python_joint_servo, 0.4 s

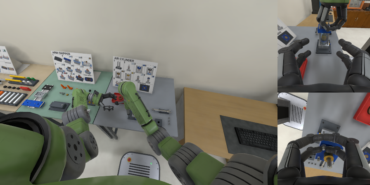R joints -43 23 7 86 111 158 133, 429 122 148, 0 -1 -100, 94 35 0, 0, tips 18 -5 129, 18 4 129, -18 11 131, -18 -12 131. L joints 39 17 44 9 134 -165 41, 461 259 160, 0 -97 -26, -100 0 0, 72, tips 18 44 147, 18 -44 147, -18 -43 147, -18 44 146. Torso joints 813. Base. Camera 106 13 830, 58 8 -81, 14 -99 0
right.servo_j([-0.744, 0.405, 0.121, 1.502, 1.940, 2.753, 2.326])
right.gripper.move(0.000)
right.move_thumb(0.018, -0.005, 0.129)
right.move_index(0.018, 0.004, 0.129)
right.move_middle(-0.018, 0.011, 0.131)
right.move_ring(-0.018, -0.012, 0.131)
left.servo_j([0.673, 0.288, 0.771, 0.151, 2.337, -2.872, 0.713])
left.gripper.move(0.072)
left.move_thumb(0.018, 0.044, 0.147)
left.move_index(0.018, -0.044, 0.147)
left.move_middle(-0.018, -0.043, 0.147)
left.move_ring(-0.018, 0.044, 0.146)
torso.move(0.813)
base.move(0.000, 0.000, 0.000)

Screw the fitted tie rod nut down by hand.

right.servo_j([-0.743, 0.419, 0.101, 1.513, 1.951, 2.744, 2.435])
right.move_thumb(0.018, 0.012, 0.114)
right.move_index(0.018, -0.023, 0.105)
right.move_middle(-0.018, -0.020, 0.104)
right.move_ring(-0.018, 0.019, 0.104)
left.servo_j([0.674, 0.291, 0.769, 0.149, 2.337, -2.873, 0.713])
left.move_middle(-0.018, -0.044, 0.147)
left.move_ring(-0.018, 0.044, 0.147)
